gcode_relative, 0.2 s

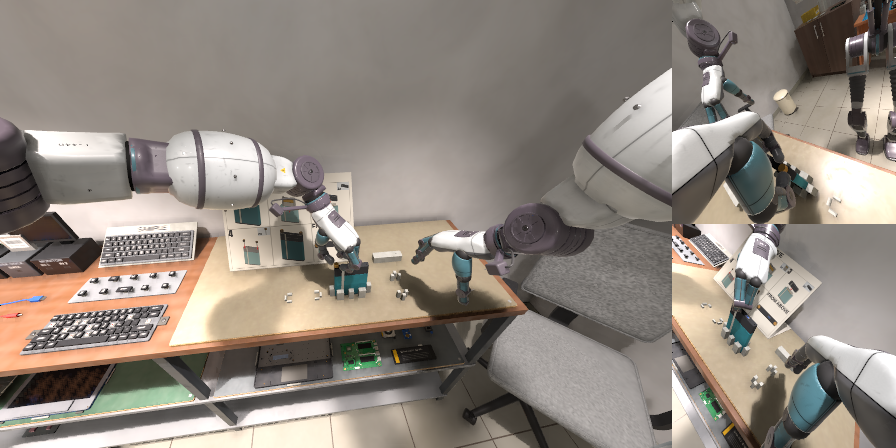R 492 -367 142, 0 0 -100, 97 23 0, 119, tips 21 -14 152, 30 130 154, 6 130 154. L 601 -133 131, 0 2 -100, 70 72 2, 7, tips 24 -39 133, 26 -78 136, 8 -54 91. Camera 204 -22 587, 77 -21 -61, -26 -97 0

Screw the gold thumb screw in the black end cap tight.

T2 G91 G1 X1.5 Y1.5 Z-0.2 A0.3 B-0.2 C21.2 S6.9
